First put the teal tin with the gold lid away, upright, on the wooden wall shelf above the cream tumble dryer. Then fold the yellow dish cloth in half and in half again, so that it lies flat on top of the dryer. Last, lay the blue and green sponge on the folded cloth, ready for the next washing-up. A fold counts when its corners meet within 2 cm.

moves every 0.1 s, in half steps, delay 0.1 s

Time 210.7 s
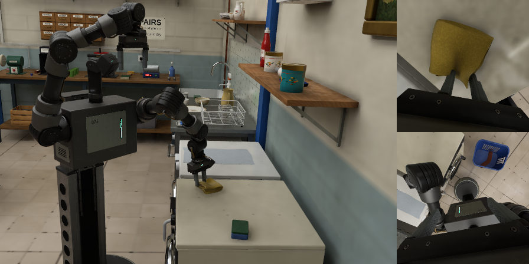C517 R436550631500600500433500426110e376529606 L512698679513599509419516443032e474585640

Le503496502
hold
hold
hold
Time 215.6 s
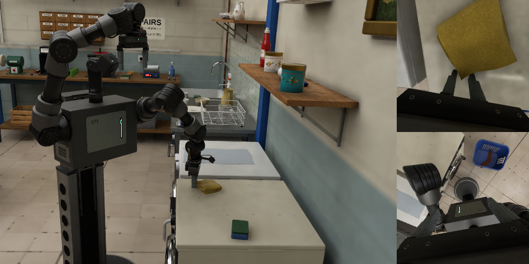C517 R436550631500600500433500426110e376529606 L503699677502599512488512402023e473581642

L499502497
L499502497
hold
hold
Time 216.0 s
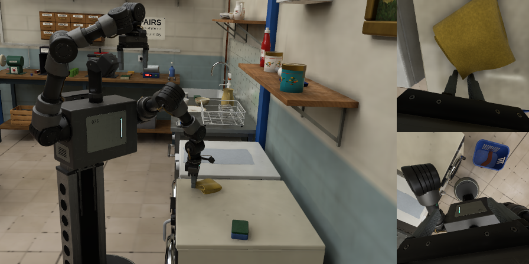C517 R436550631500600500433500426110e376529606 L503699676502599512488512401023e474580642

hold
L501502503500500500507
L503502507500500500515
L503502509499500502500
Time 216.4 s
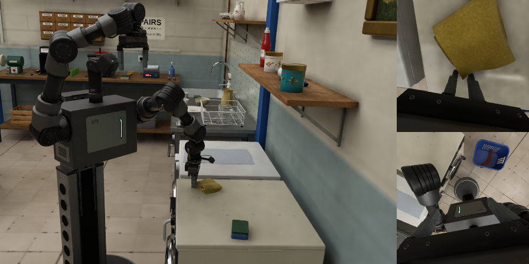C517 R436550631500600500433500426110e376529606 L503699677502599512488512401035e474580642

L502502508497500501509
L501502510
L502500508
L500488507499500502500e507484512
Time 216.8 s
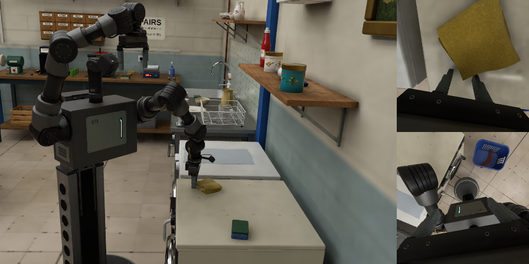C517 R436550631500600500433500426110e376529606 L504698678502599511488511401044e476580644

L499474504e498472513
L499464502e487464513
L499460502500502500505
L499466502499506502500
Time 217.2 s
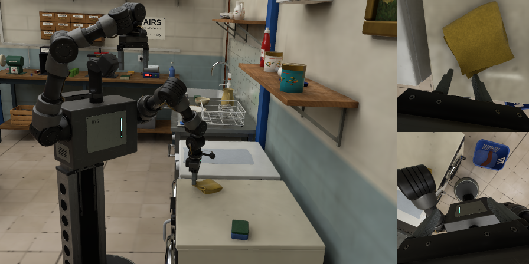C517 R437550631500600500433500426110e376529606 L504692679501599510488510401044e474573646

L501476503496512502515
L502482504492520502500
L502482504490524501508
L501482506491526503500
